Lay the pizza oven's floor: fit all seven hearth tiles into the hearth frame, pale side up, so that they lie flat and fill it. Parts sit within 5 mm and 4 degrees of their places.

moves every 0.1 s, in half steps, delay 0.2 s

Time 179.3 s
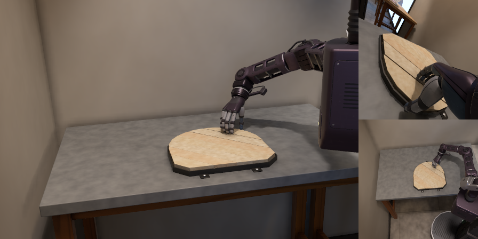C518 R544623585497599485441486421080t512491604i518588605m503587606r489587602l477585587e603558574

R502464500500508498500i500501500r500503500
R508454499499514496500
R523446503501522496500
R539444509501528496500
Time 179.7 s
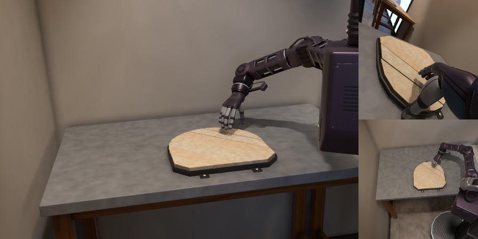C518 R544617585498599485437487424080t512489603i518588604m503590606r489590602l477588586e607554574

R558448515501534496500
R573450519503538496500
R583452518503540494500
R585452515503538494500
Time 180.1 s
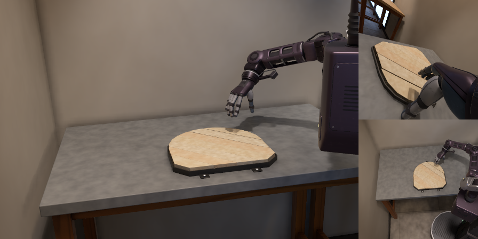C518 R555606589498599488421491440080t512489603i518588605m503590606r489590602l477588586e624553572

R585454515503538494500
R583454516503538496500
R576458514503534496500e566496461
R566466514503530496500e552484467
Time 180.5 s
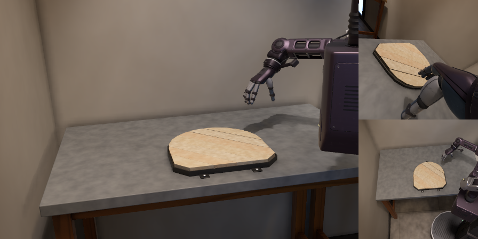C518 R572597593498600491407495463080t512489603i518588605m503590606r489590602l477588586e642555564

R546476510501522496500
R527484507500514498500e520488485
R510490503
hold
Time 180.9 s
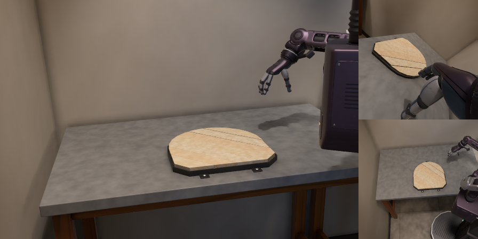C518 R582592595499600492402497479080t512489603i518588605m503590606r489590602l477588586e651552558

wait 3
R498500498
R496500499
hold
R496500499
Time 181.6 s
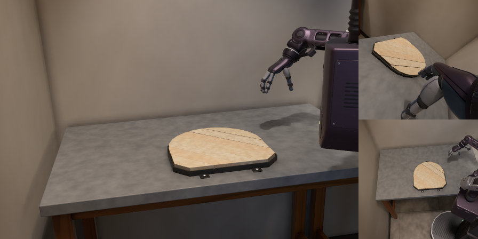C518 R583591595499600492402497479080t512489603i518588605m503590606r489590602l477588586e651552558

hold
hold
hold
hold
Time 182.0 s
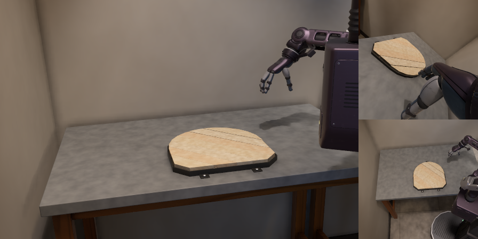C518 R582591595499600492402497479080t512489603i518588605m503590606r489590602l477588586e650552558

hold
hold
hold
hold
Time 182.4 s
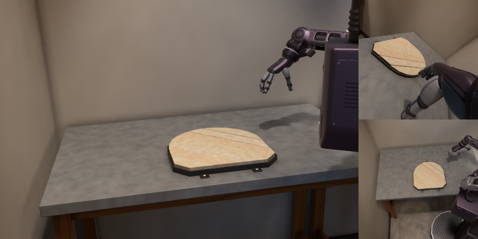C518 R582591595499600492402497479080t512489603i518588605m503590606r489590602l477588586e650552558

done
